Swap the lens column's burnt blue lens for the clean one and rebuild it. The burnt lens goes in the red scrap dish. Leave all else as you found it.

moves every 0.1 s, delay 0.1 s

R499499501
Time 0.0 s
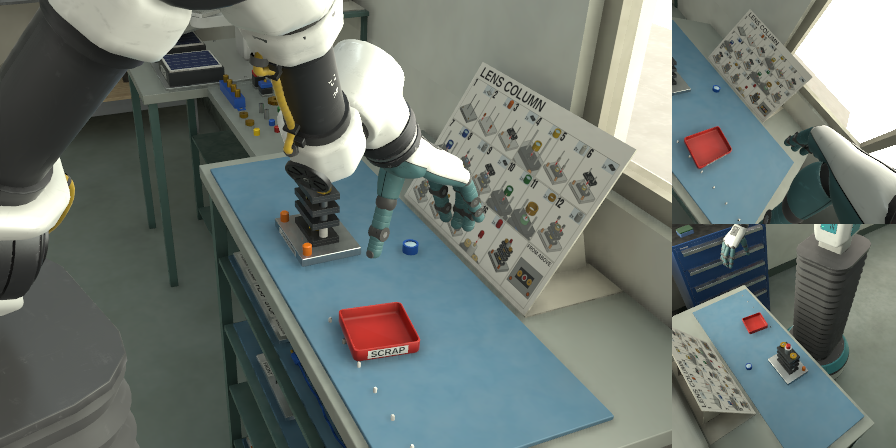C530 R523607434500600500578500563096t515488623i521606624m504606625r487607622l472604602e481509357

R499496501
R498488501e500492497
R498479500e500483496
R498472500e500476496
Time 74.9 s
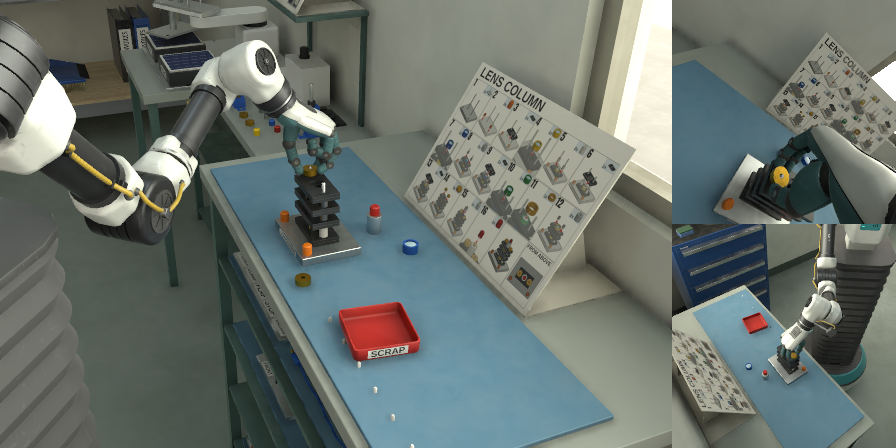C530 R489644548500600499589500546020t516528624i524563625m506564625r490540561l479540555e432622470

R500498499501439500500r500501497l500501498
R500498499500439500500t499511497m500496499l500501498
R500498499500439500500
R500498499500439501500r499501499l500501498
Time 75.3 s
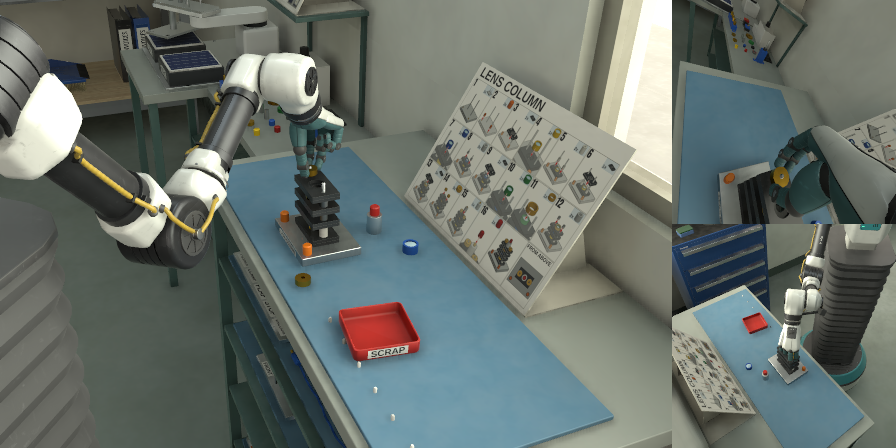C530 R489644548501600499526500597020t516528624i524562625m506564625r491541557l479541553e447624461

R500498499500440501500
R500498499500442501500
R500498500500451501500r500502499
R501498500500460501500
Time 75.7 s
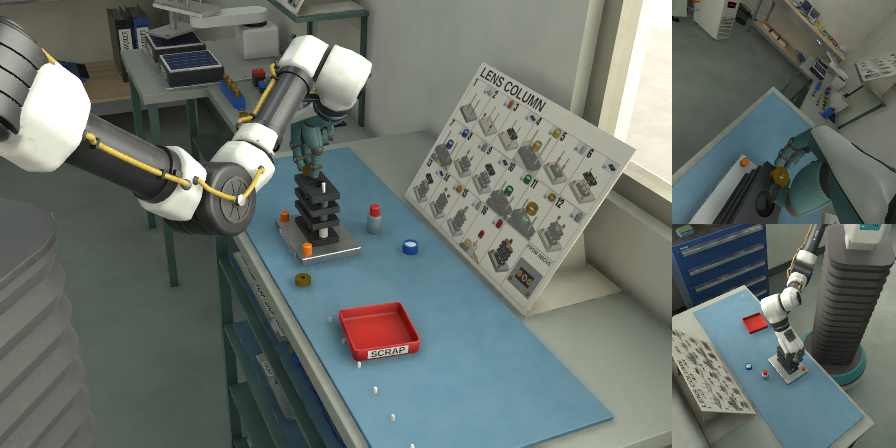C530 R489644548501600500447501585020t516528624i524563625m506564625r490541556l478542551e460612466

R500498500500466501500
R500497499500475501500t497510497
R499497500500485501500t498507498i499495499m500497499
R499498500499497500500t499502500i500498500m500499500
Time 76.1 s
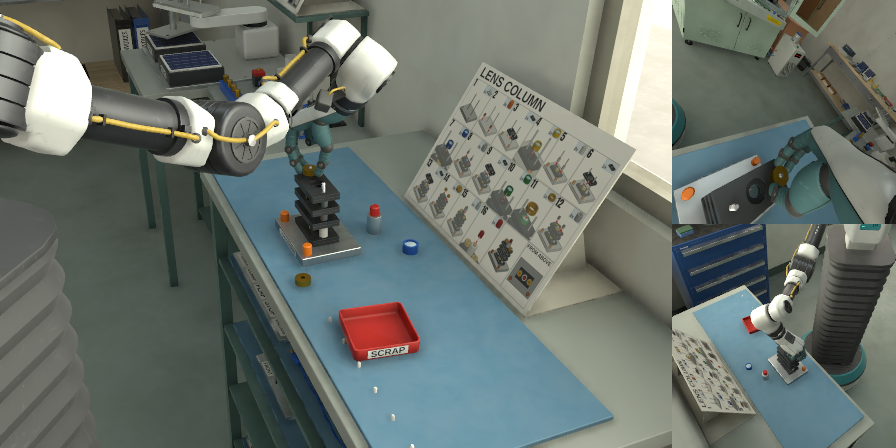C530 R489644548500600501414500551020t516529624i524563625m506564625r490543556l478542551e462597478

R499497500499506500500t500499500i500501500m500501500
R499498499499518500500t500497500i500503500m500503500
R499498499500528500500t500495500i500505500m500505500
R498498498500535500500t499495500i500507500m500506500r500498504l500499504
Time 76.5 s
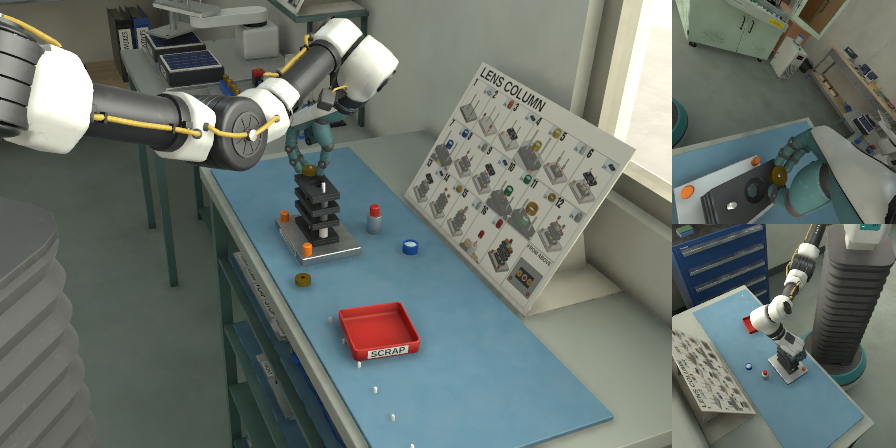C530 R490644549500600500417500555023t517527624i524565626m506565625r490543556l478542551e462599477

R498497498500543500500t499497500i500505500l500499503
R498498498500552500500t499499500r500498507l501498506
R498498499500558500500t499500500r500500504l500500503
R498498500501560500500i500499500r500500504l500500503
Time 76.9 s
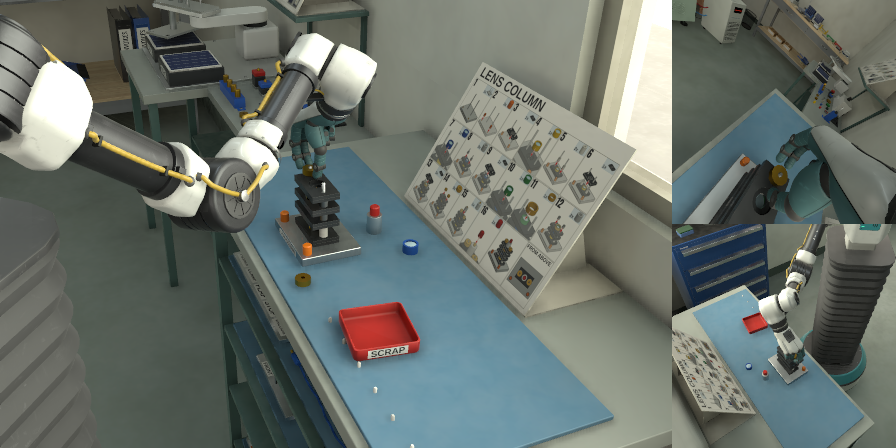C530 R490644548500600499460501592034t516522624i524571626m506571625r490541560l478540554e459615464

R498498501501561500500r500500502l500500502
R498499500500561500500r500500502
R499498500499561499500r500500502
R499499500499560499500l501500501
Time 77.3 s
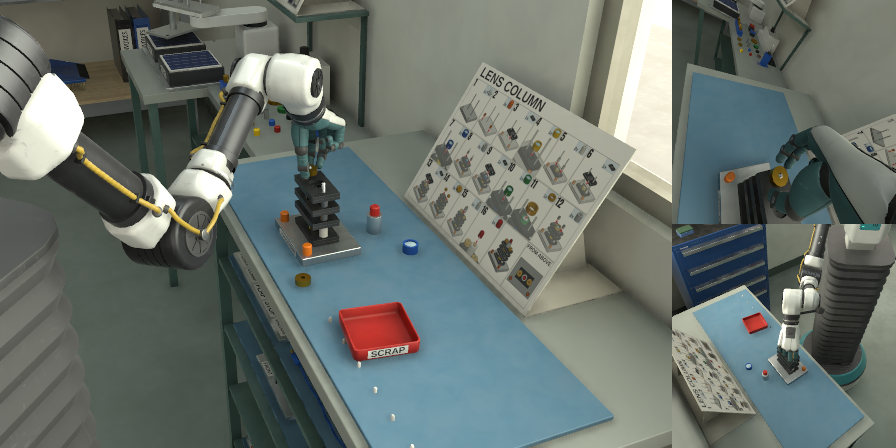C530 R489644548499600501542500591033t515522624i524571626m506571625r490541564l478540558e444625462

R498498500499561499500r500499501
R498498500499561499500
R498498500499561499500l500499501
R498498500499560499500t500504500i500494500m500496500
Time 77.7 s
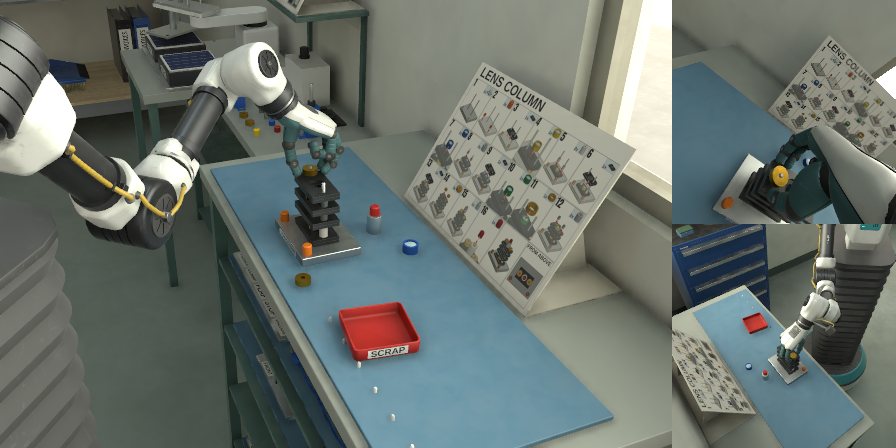C530 R489644548499600501595501531033t515522624i524570626m506571625r490540566l479540559e431621472

R499497500498554500500t500505500
R499496500499548500500i500494500m500496500
R499496499499537500500t500504500i500494500m500495500
R498497498499524500500t500504500i500494500
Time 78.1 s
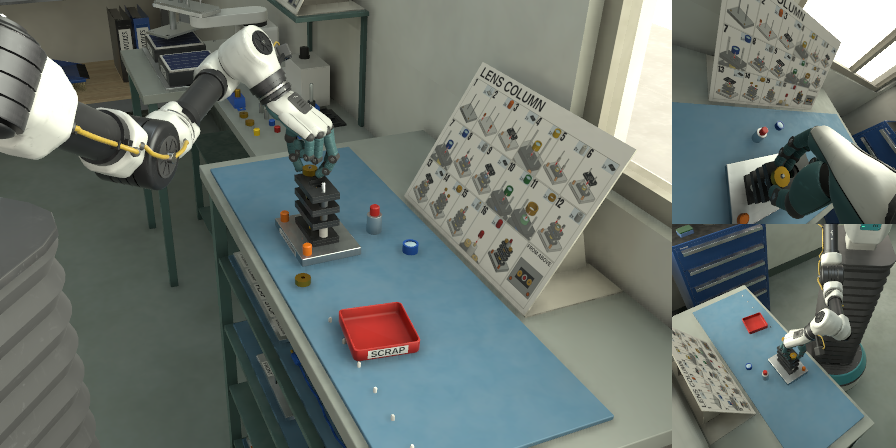C530 R490644549500600500591501457024t515527624i524565626m506567625r490540566l479539560e432605487

R498497498500512500500t500501500i499494500m500501500
R498498498500505500500t501504499i499498499m500499499
Rt501508498i499496498m500497499r500501498l500501498
R498498499t501509498i499496498m500496499r500500497l501500497
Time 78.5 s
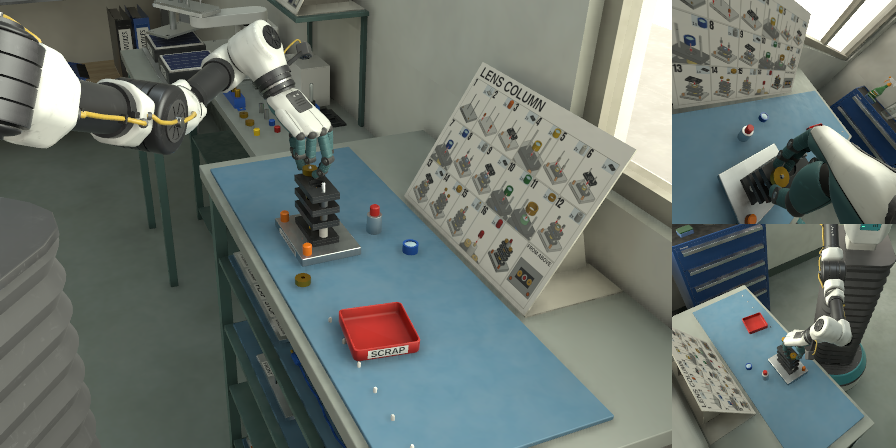C530 R490644548500600500578500438022t515527625i524561626m506566625r490540566l479539560e434597491

Rt501509498i499495498r500500497l501501497
R498498499500497500500t501507498i499496498r500500497l501501497
R498498499500485500500r500500497
R498497499500472500500i499496499r500500497l500500498
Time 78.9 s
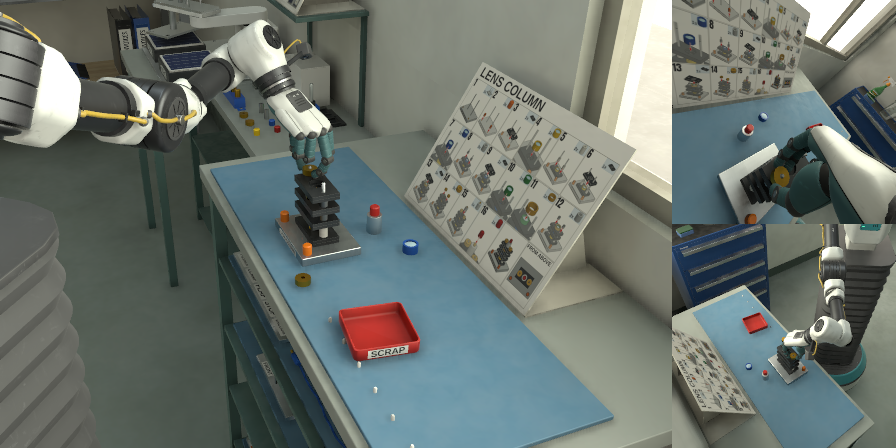C530 R490644549500600500579500438020t515528624i524562625m507565625r490540563l479540556e434597491

R498497498501463500500r500500497l500500498
R499498499501456500500
R499498499500447499500t500507498i498494498r500501497l500501498
R499498499500441499500t499509498m500497499l500501498
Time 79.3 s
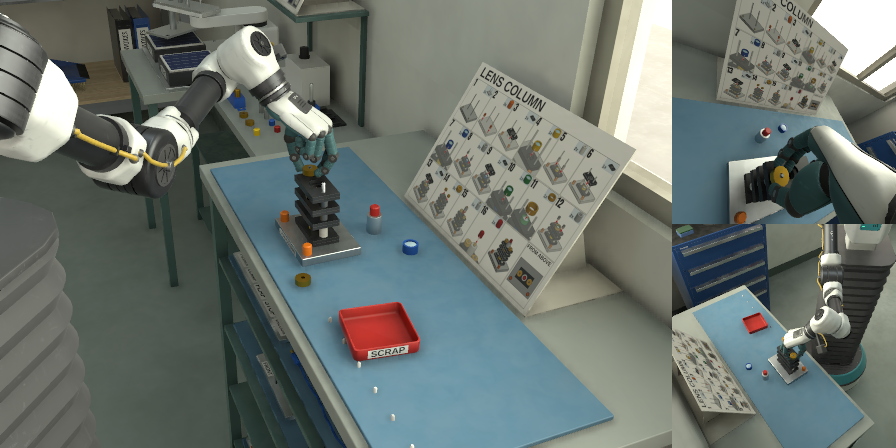C530 R489644548499600500598501480020t516529624i524563626m506564625r490540559l479540554e431612482

R499498499500439499500t499510497i499493498m500496498
R499498499501439500500r499501499l500501499
R499498499501439500500m500497499
R500497499500438500500
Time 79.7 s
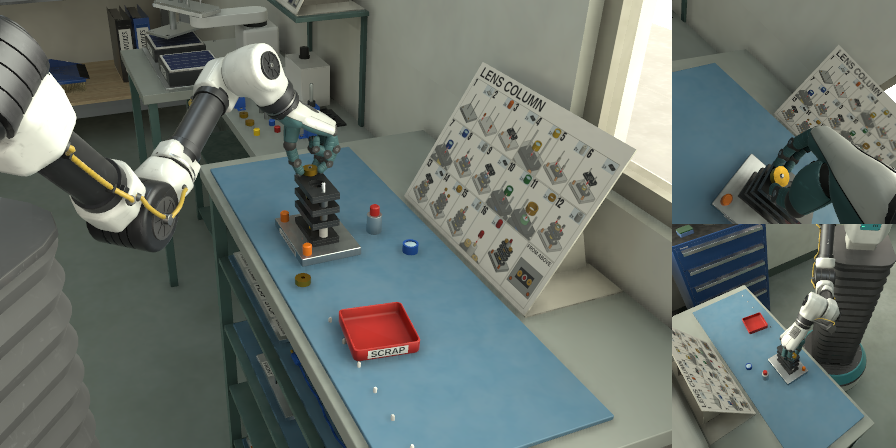C530 R489644548500600499582500558020t516528624i524562625m506564624r490541557l478541552e434624468

R500497499500438500500r500501499
R500498499500439501500
R500498499500439501500
R500497499500440501500
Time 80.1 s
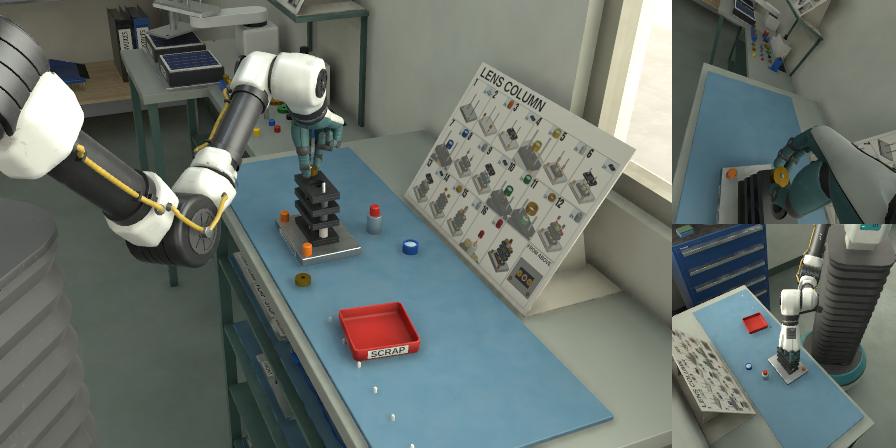C530 R489644548501600499511501599020t516528624i524562625m506564625r490542556l478542551e450623461

R500497500500441501500
R500497500501449502500
R500497500500458502500
R500497500500464501500
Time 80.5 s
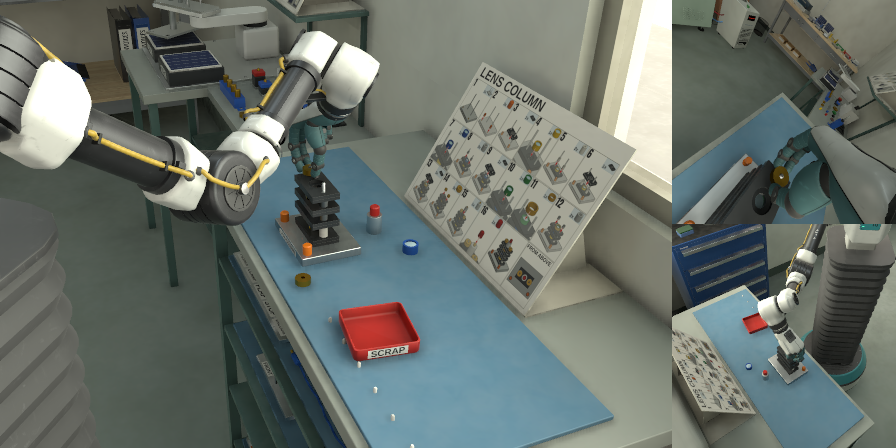C530 R489644548501600500438501578020t516528624i525562625m506564624r490542556l478542551e461609469

R500497500500472500500
R500497499500481500500t498509498i498494498r500501500
R499497499500493500500t499504499i499497499m500499499
R499497500500503500500t500499500i500500499m500501500r500499500
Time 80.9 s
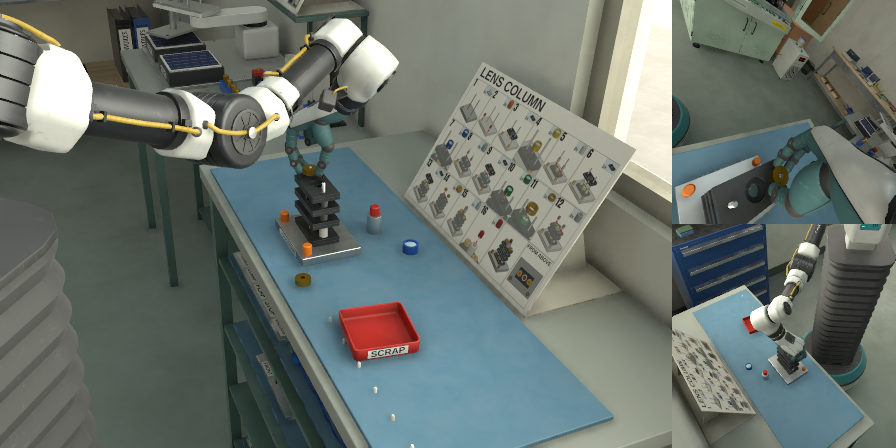C530 R489644548500600500412500548020t517529624i525563626m506564625r490543556l478542551e462595479

R500497500499515500500t500497500i500502500m500503500r500499500
R500497499499526500500t499495500i500504500m500504500
R498498498499533501500i500504500m500504500
R497498498500540500500t500499500i500502500m500503500
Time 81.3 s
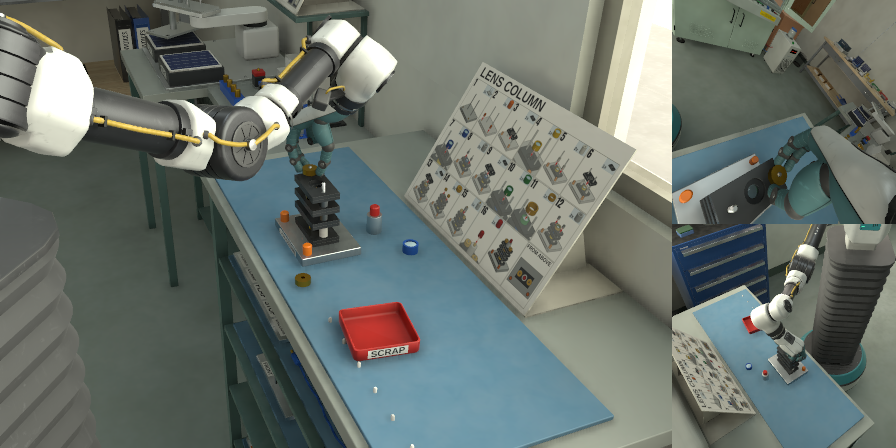C530 R490644549501600500422501562026t517526624i525566626m507566624r490542556l478542551e462602474

R498498499500549500500i500505500r500500502l500499501
R498498499501556500500t499500500i499503500m500502500r500500504l500498503
R498498500501560500500m500501501r500499503l501497504
R498498500500560500500t498499501m500501501r500499506l501499505
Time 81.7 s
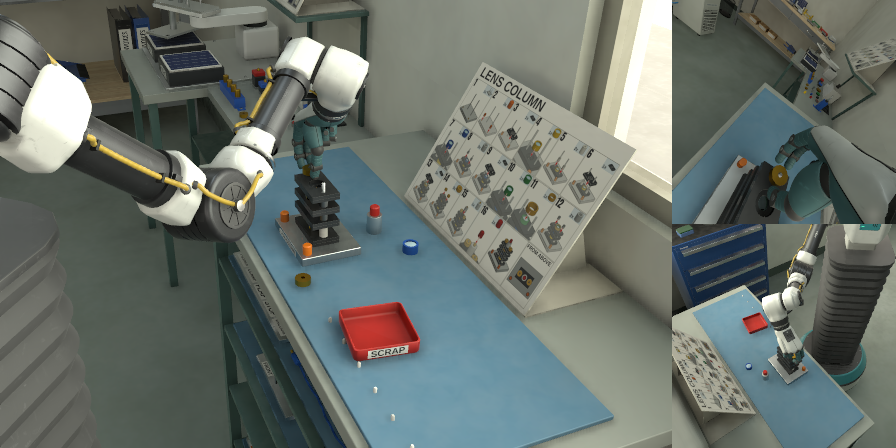C530 R490644548500600499474501597031t517524624i525571626m507570624r490542558l478541552e457617462

R498498500500560500500
R498498500500560499500r500499505l500500503
R498499500499562499500r500500502
R498499500499561499500r500500502l500500502
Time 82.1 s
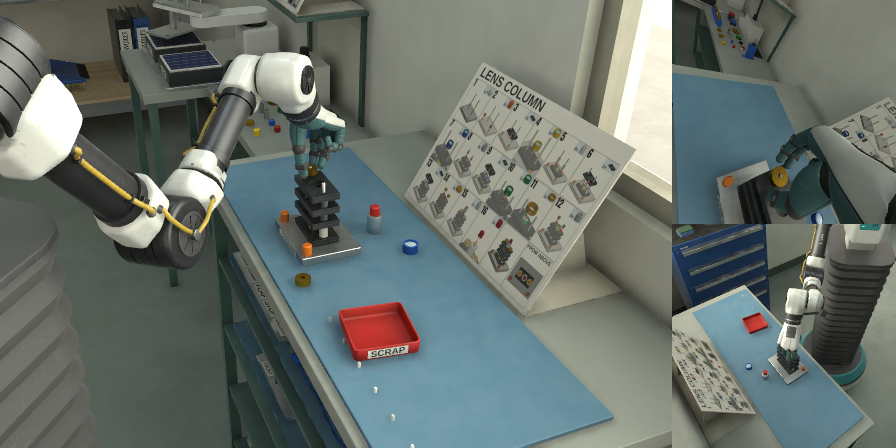C530 R490643548499600501554500584033t515523625i524571625m507571625r490541564l479540558e441625463

R498498500499561499500t500502500i500498500m500498500
R499498500499561499500t500506500i500495500m500495500
R499498500499561500500t500506500i500495500m500495500
R498498500498557500500t500506500i500494500m500495500
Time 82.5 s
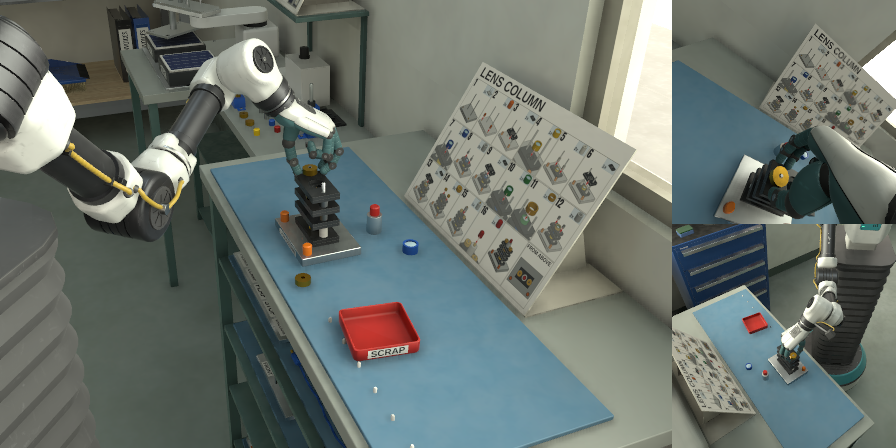C530 R490644548499600501599500516029t515525625i524569626m507569625r490540566l478539559e431619475

R498497500498550500500t500500499i500494500m500495500
R499497499499541500500i500494500m500494500
R499497498499528500500t501504499i500499499m500498499
R497497498499514500500t501509499i499499499m499496498r500500499l500500499
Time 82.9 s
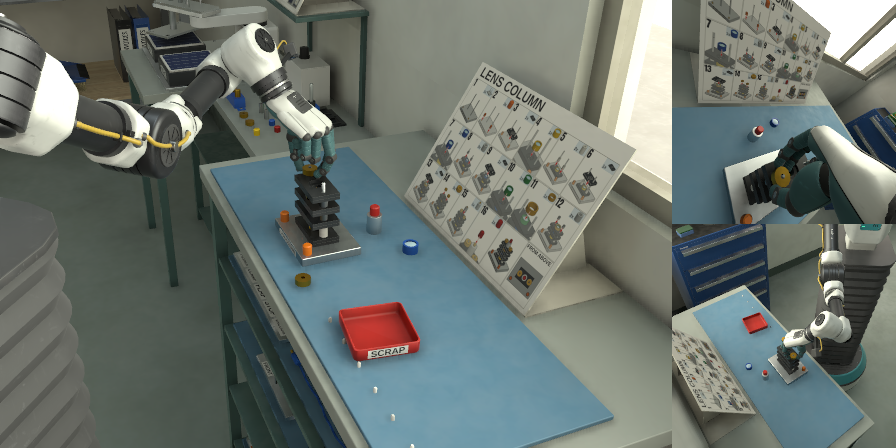C530 R490644549500600501586501449022t514527624i524562626m507565626r490541566l478539559e433602489

R496497499499502500500t502515497i499498499m499496497r500500497l500500497
R497497499500490500500t501515497i499496499m499493497l501500497
R498497499500476500500t501513497i499495499r500500497
R499497498500464500500t500511497i499494498r500500497l501501498
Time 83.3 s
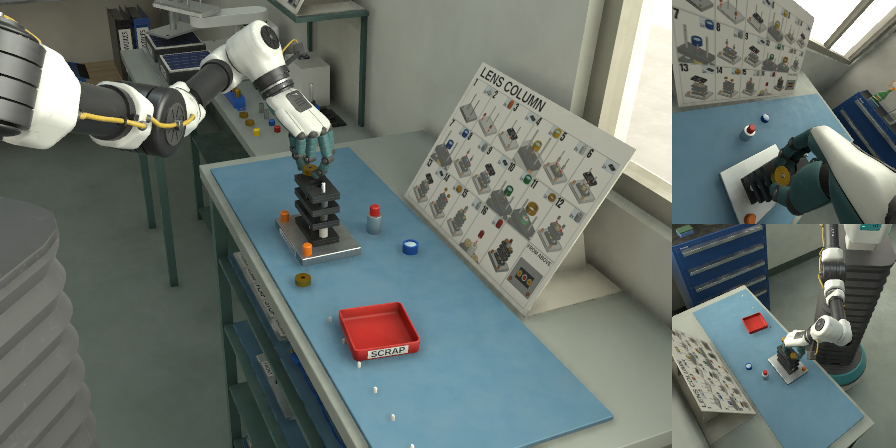C530 R489644549500600500582500443020t515530624i524563626m506565626r490540564l478540557e434599490

R499498498500453500500l501500498
R499498498500446500500t499511497r500500497l500500498
R499498498501441499500r500500497l500500498
R499497499501439499500
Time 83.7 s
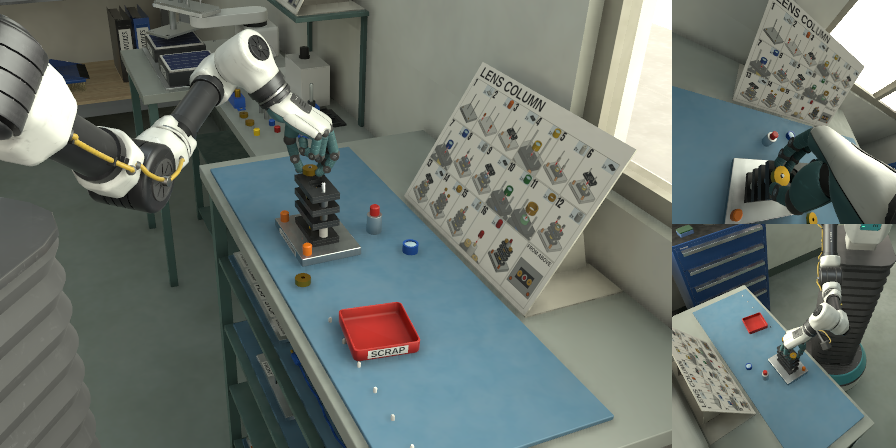C530 R489644549499600499600501500019t516529625i524563625m506565626r490540561l479540555e430616479

R500497499501439500500t498512496r500501497l500501498
R500498499500439500500
R500497499500439500500
R500497499501439500500t497512497r499501499l500501499
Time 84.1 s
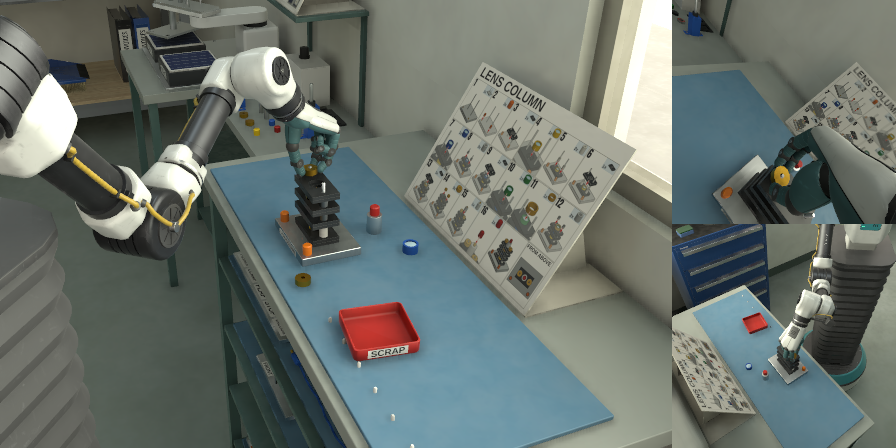C530 R489644548500600499568501574020t516529624i524563625m506564625r490541557l479541552e437625466

R500497499501439500500
R501497500501439501500
R501497500500440501500r500501499
R501497500500441501500
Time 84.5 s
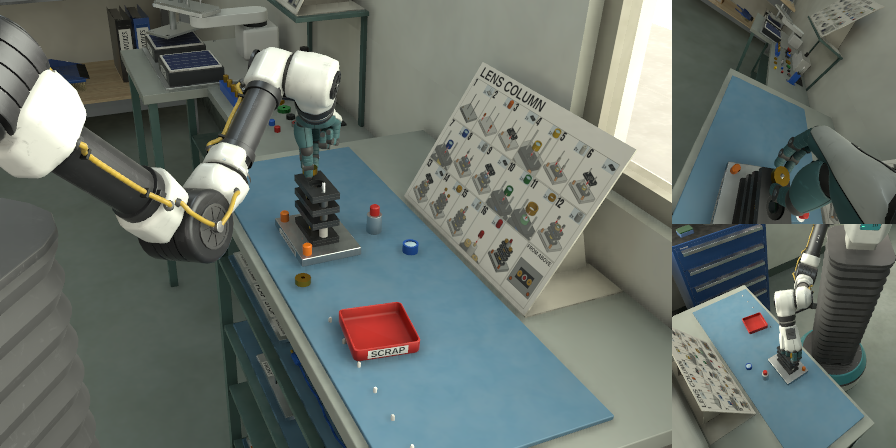C530 R489644548501600499490501600020t515529625i524563625m506564625r490542557l478542551e454620461

R501497500501450501500
R501497500501462502500
R500497501500469501500t496513496
R500497501500471500500
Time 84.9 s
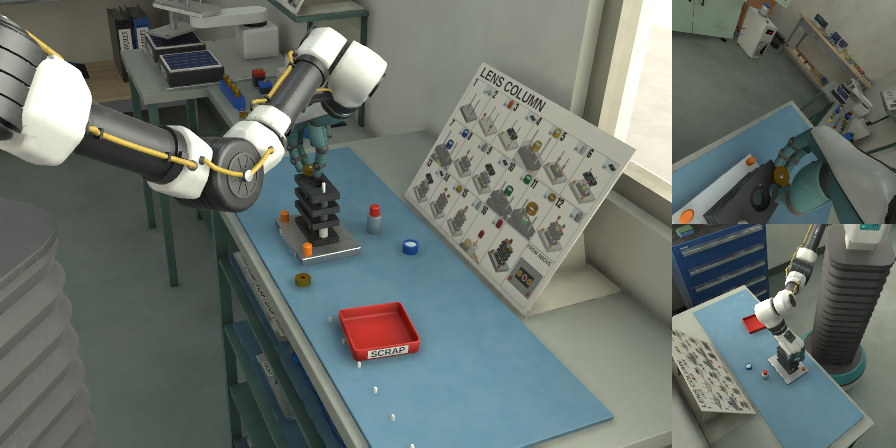C530 R489644548500600500429500571019t515529625i524563625m506564625r490543556l478542551e461606471

R500497501500477500500
R499497501500487501500
hold
hold
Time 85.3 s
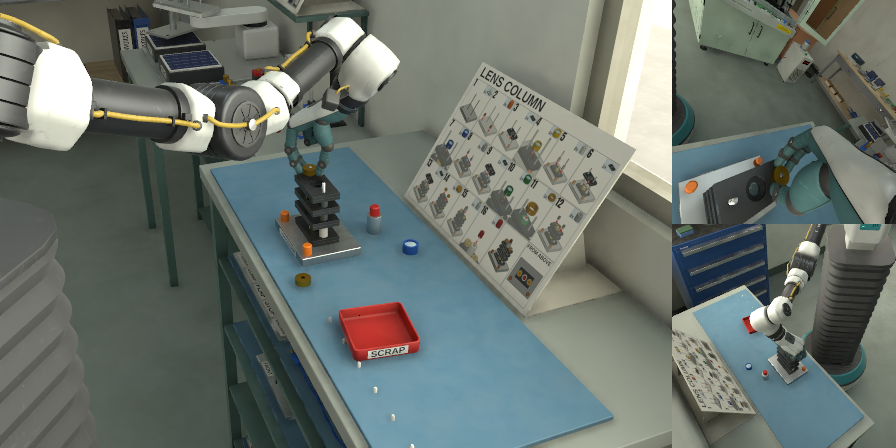C530 R489644548500600500411500545019t515530624i524563625m506564625r490543556l478542551e462593480

hold
R499497501500505500500t498506498i499497499m500497499
R499497501500510500500t500501500i500499500m500499500
R499497501500520500500t500498500i500502500m500502500
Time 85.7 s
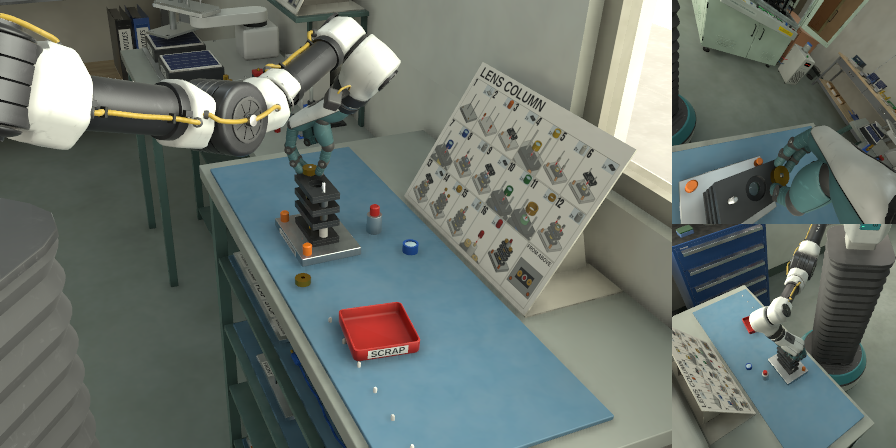C530 R489644548500600500411500546019t515529624i524563625m506564625r490543556l478542551e462593480

R499497500500529500500t500496500i500504500m500504500
R498498499500536500500t499494500i500507500m500507500r500499502l500499501
R498498498500545500500t500495500r500499504l501498503
R498498498500553500500t500497500i500503500l501497504
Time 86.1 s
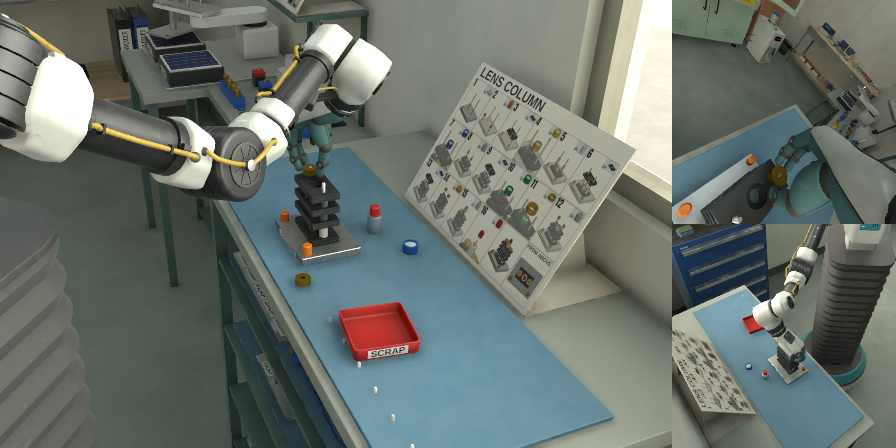C530 R490644549500600500428500569026t515526625i524566625m506567625r490543556l478542551e461607470

R498498499501558500500r500499506l501499505
R498498500501560500500
R498498500500561500500r500499505l500500502
R498498500500561500500t500501500r500500502l500500502
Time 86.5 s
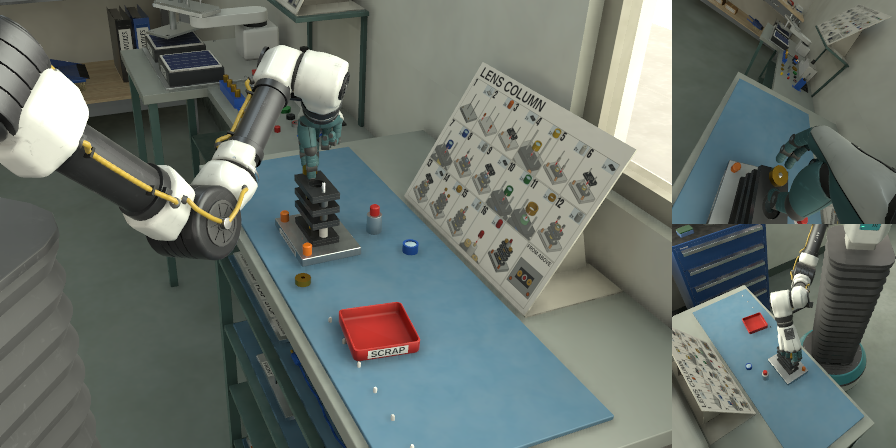C530 R490644548500600500492500600034t515522625i524571625m506571625r490541562l479539556e452622460

R498498500500560499500r500500502
R498499500499560499500l500500502
R499498500499560499500
R498498501499561499500t500506500i500495500m501495500
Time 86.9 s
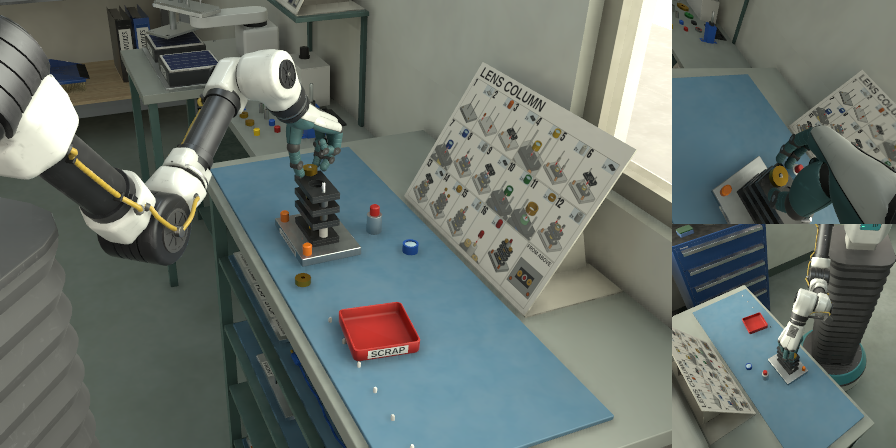C530 R489644548499600501576500565033t515523625i524571625m506571625r490540566l479539559e436625466

R498498500498561500500
R498498500498560500500i500495500m500495500
R499497500499554499500t500505500i500495500m500494500
R499497500499547499500t501500500i500495500m500494500
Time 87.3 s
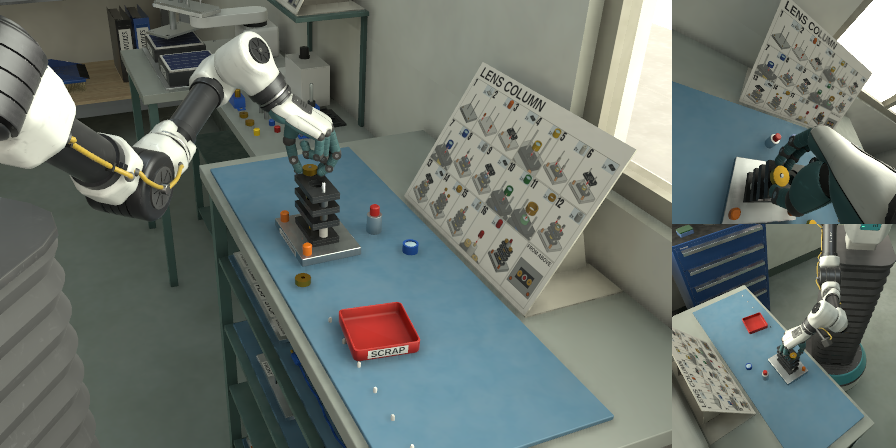C530 R489644548499600501599501488024t514527625i524566625m507566626r490540566l478539559e431614480

R499497499499535500500i500495500m500499500
R498497498499523500500t501504499i499499500m500497499
Rt501510498i499499499m499495498r500500499l500500499
R497497499500498500500t501514497i499498499m499493498r500500497l501500497
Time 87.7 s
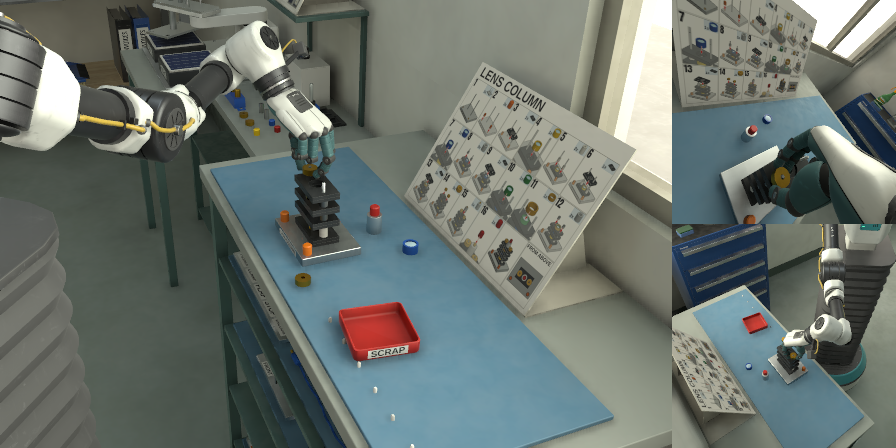C530 R490644549500600500581500441022t515527625i524562626m507565626r490540566l478539560e434599491

R498497499500484500500t501515496i499495498m499493497
R499497498500470500500t501513497r500500497l501501497
R499497498500459500500t500512497i499494498m500492497r500500497l501501498
R499498499500450500500l500500498
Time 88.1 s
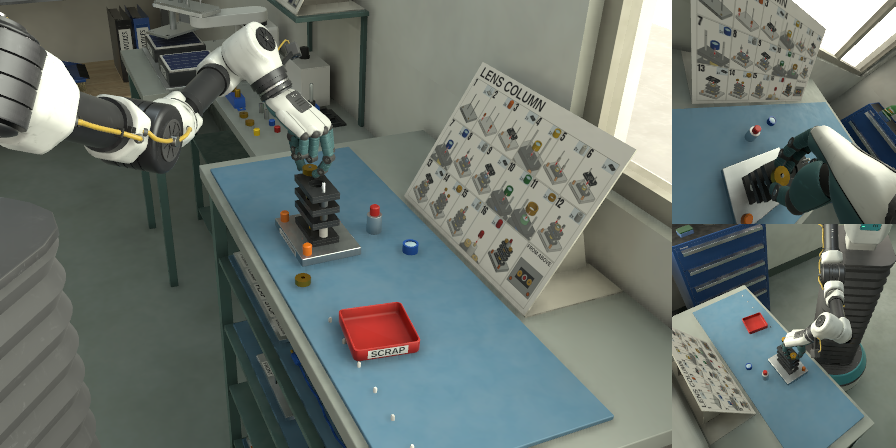C530 R489644549500600500590500456019t516529625i524563625m506564626r490540563l479539556e432605487

R499498499500444500500t499513496r500500497l500500498
R499497499500440500500
R499497499501439499500t498513496m500493497r500501497l500501498
R500497499501439499500
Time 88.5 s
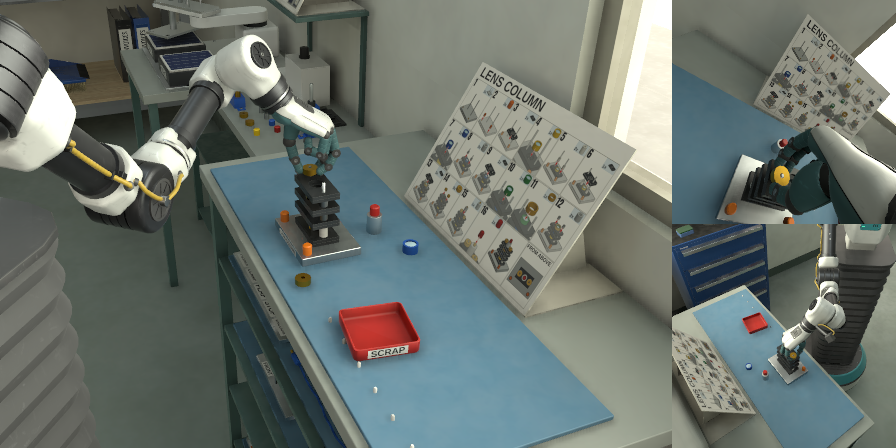C530 R489644548499600499596501528019t516529625i524563625m506564626r490540560l479540554e431620474

R500497499501439500500
R500497499501439500500r499501498l500501498
R500497499501438500500
R500497500500439500500
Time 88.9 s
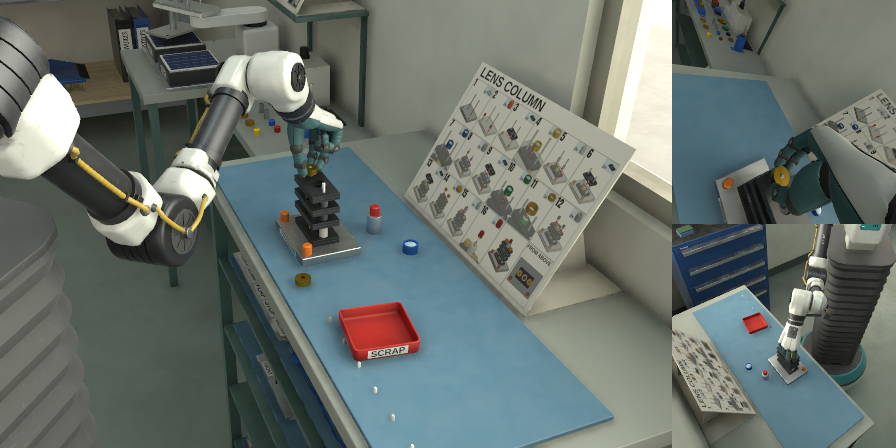C530 R489644548500600499543501590019t516529625i524563625m506564626r490541557l479541552e443625463

R500497500500439501500t497513497m500494498r500502499
R500497500500441501500
R500497500501443502500
R501497500501452502500
